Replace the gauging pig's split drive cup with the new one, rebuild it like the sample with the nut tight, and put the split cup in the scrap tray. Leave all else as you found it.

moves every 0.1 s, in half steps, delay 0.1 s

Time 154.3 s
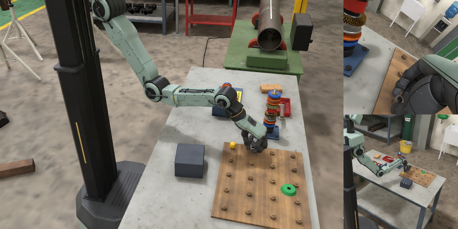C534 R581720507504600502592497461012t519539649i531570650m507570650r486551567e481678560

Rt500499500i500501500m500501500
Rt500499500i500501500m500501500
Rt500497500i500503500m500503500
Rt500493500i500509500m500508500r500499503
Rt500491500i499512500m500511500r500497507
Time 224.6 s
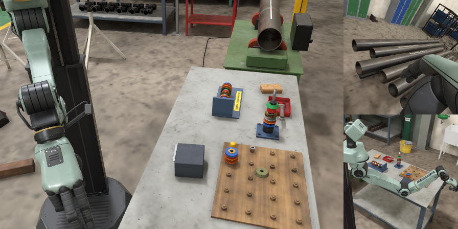C534 R447649375515599498531494405115t519487647i531625649m508626650r486549580e399645465

B486500500
B478500502
B470500502
B463500502
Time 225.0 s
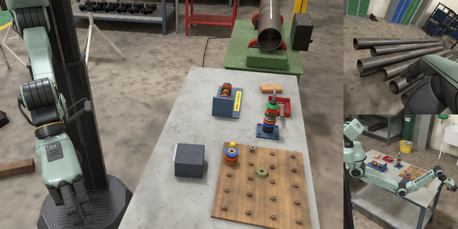C534 R446650381515599498531494405115t519487647i531625649m508626650r486549580e398645470

B457500502
R501498502 B451500502
B446500502
B443500501
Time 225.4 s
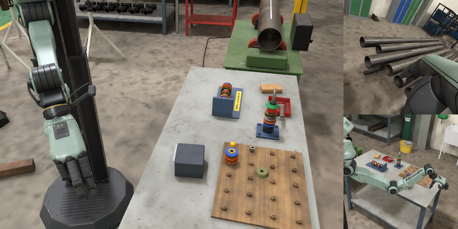C534 R444650401515599498531494405115t519487647i531625649m508626650r486549580e396645489

B441500501
B439500500
B439500500
B440500500
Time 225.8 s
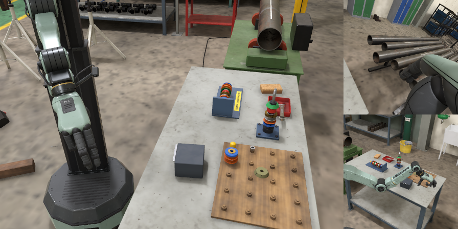C534 R440649428515599498531494405115t519487647i531625649m508626650r486549580e393645515

B442500500
B444500500
B448500500
B453500500
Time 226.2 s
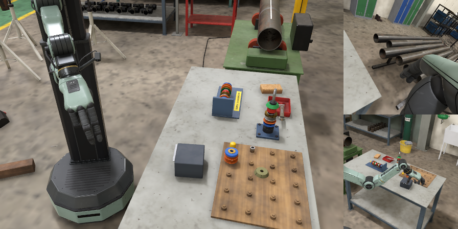C534 R437649454515599498531493405115t519487647i531625649m508626650r486549580e389645541

B459500500
B465500500
B472500500
B480500500
